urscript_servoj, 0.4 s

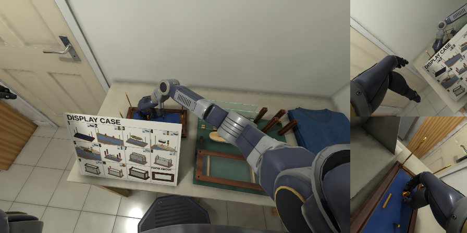R joints 2 51 -57 46 71 -56 -54, 555 64 850, 1 1 -100, 21 98 1, 21, tips 15 29 124, 24 65 126, 6 65 126, -10 40 63, -22 40 55. L joints 93 67 -45 102 98 -94 -27, 382 407 1192, 18 -11 -98, -85 49 -21, 96, tips 15 12 123, 21 -106 124, 4 -106 125, -13 -107 122, -28 -104 102. Torso joints 660. Base. Head -9 56. Camera 103 -8 1509, 54 -8 -83, -15 -99 0
servoj([0.0417, 0.8865, -0.9949, 0.8031, 1.2334, -0.9834, -0.9446]) # right
rq_move(199) # right
set_thumb([0.015, 0.029, 0.124]) # right
set_index([0.024, 0.065, 0.126]) # right
set_middle([0.006, 0.065, 0.126]) # right
set_ring([-0.010, 0.040, 0.063]) # right
set_little([-0.022, 0.040, 0.055]) # right
servoj([1.6280, 1.1675, -0.7767, 1.7808, 1.7177, -1.6444, -0.4643]) # left
rq_move(0) # left
set_thumb([0.015, 0.012, 0.123]) # left
set_index([0.021, -0.106, 0.124]) # left
set_middle([0.004, -0.106, 0.125]) # left
set_ring([-0.013, -0.107, 0.122]) # left
set_little([-0.028, -0.104, 0.102]) # left
set_torso([0.660])
set_base([0.000, 0.000, 0.0000])
set_head([-0.1485, 0.9859])

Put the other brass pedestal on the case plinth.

servoj([0.0521, 0.8894, -0.9962, 0.8254, 1.2261, -0.9969, -0.9287]) # right
rq_move(197) # right
set_thumb([0.015, 0.028, 0.124]) # right
set_middle([0.006, 0.066, 0.126]) # right
set_ring([-0.010, 0.040, 0.065]) # right
set_little([-0.022, 0.040, 0.059]) # right
set_base([0.000, 0.000, -0.0002])
